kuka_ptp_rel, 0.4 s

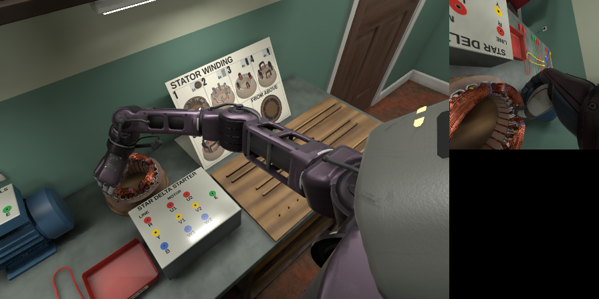R joints 68 35 -65 58 -78 68 83, 617 -159 105, 38 3 -92, -19 98 -5, 20, tips 13 17 105, 13 62 105, 5 37 62, -8 34 55, -18 33 50. Torso joints 668. Base. Camera 161 58 674, 32 -59 -74, -90 -43 -4

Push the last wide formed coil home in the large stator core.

PTP_REL {A1 -0.15, A2 0.87, A3 -0.10, A4 2.13, A5 -0.21, A6 -0.30, A7 1.36}
GRIP(11.1)
SET_thumb({thumb_x 0.0, thumb_y 3.6, thumb_z -0.6})
SET_index({index_x 0.1, index_y -2.9, index_z -0.4})
